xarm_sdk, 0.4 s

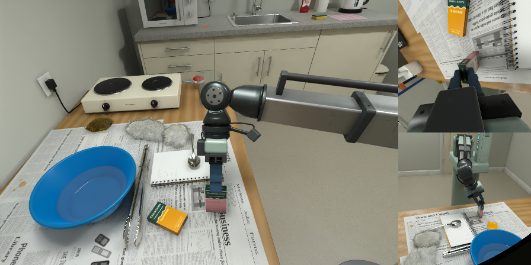R 167 741 101, -50 6 -87, 86 -10 -50, 20. Camera -138 768 521, 78 1 -63, -3 -100 -5
arm.set_servo_cartesian([167.2, 740.9, 100.9, -150.1, 0.1, 83.2])
arm.set_gripper_position(184)

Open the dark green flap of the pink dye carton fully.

arm.set_servo_cartesian([166.0, 741.4, 97.0, -149.8, 0.1, 83.2])
arm.set_gripper_position(157)
